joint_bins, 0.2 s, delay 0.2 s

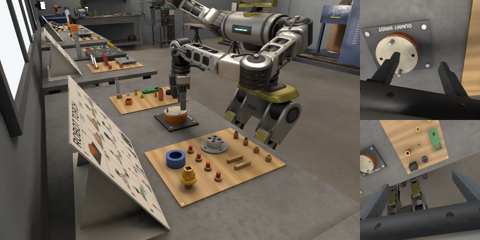R joints 135 60 -102 103 -62 111 -124, 368 -292 1140, 0 0 -100, -17 -99 0, 110. L joints 74 23 -77 101 77 -98 55, 416 49 878, 0 0 -100, 34 94 0, 70. Torso joints 367. Base. Camera 814 836 1236, -40 -81 -44, -89 45 -2

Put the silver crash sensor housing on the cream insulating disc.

128 128 128 128 128 128 128 255 123 161 133 143 130 131 110 161 128 128 128 128
